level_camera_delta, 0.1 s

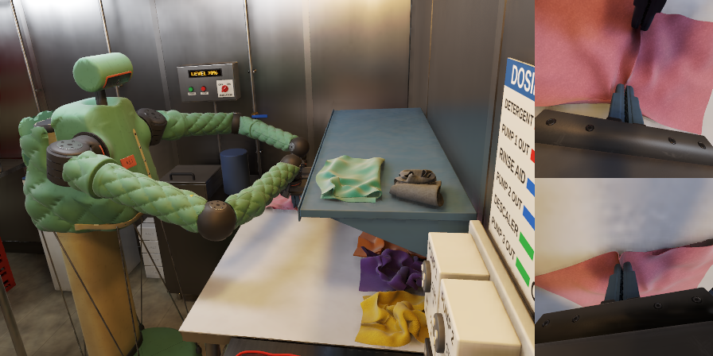R 65 730 1653, 6 94 34, -98 0 18, 2. L 86 730 1756, -6 94 -33, -98 0 18, 2. Base. Camera 1646, -3 34 94, 100 8 0

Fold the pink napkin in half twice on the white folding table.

R500501500500500500498 L500500501500500501498 B500500500
